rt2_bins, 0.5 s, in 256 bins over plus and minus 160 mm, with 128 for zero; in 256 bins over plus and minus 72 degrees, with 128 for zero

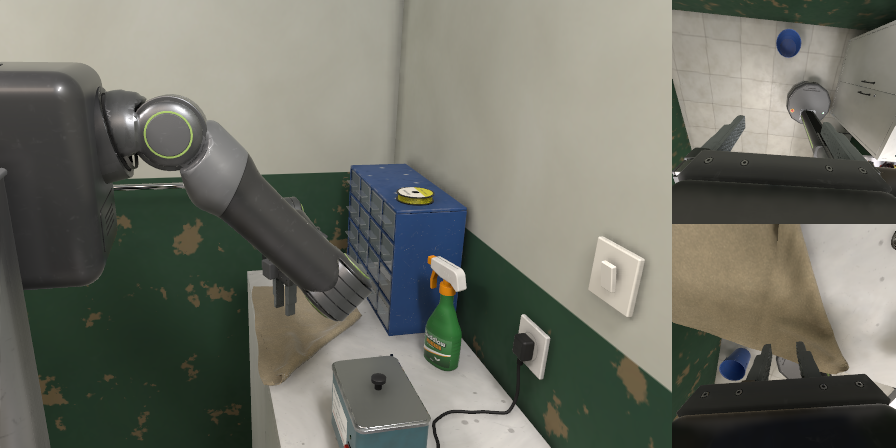R 354 -431 987, -1 0 -100, -91 -41 1, 35. L 311 319 1370, 0 0 -100, 0 -100 0, 110. Camera -749 -281 1576, 92 -22 -34, -22 -98 3

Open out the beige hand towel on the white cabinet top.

0 161 120 131 129 127 160 175 128 128 128 128 128 128 0
